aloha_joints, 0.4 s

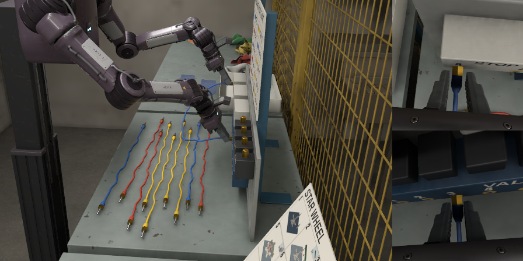R joints 43 4 -72 61 -22 -47 98, 586 90 69, 53 18 -83, -1 -98 -22, 16. L joints 17 33 3 90 -66 -53 67, 591 356 202, 53 -1 -85, -2 -100 0, 20. Torso joints 926. Base. Camera 546 -1401 771, -4 91 -42, 100 6 2
[0.289, 0.584, 0.046, 1.575, -1.156, -0.922, 1.173, 0.18, 0.759, 0.077, -1.260, 1.060, -0.387, -0.825, 1.712, 0.14, 0.926, 0.000, 0.000, 0.000]

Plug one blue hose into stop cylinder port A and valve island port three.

[0.272, 0.589, 0.053, 1.591, -1.143, -0.911, 1.166, 0.27, 0.751, 0.109, -1.261, 1.135, -0.370, -0.872, 1.726, 0.27, 0.926, 0.000, 0.000, -0.001]
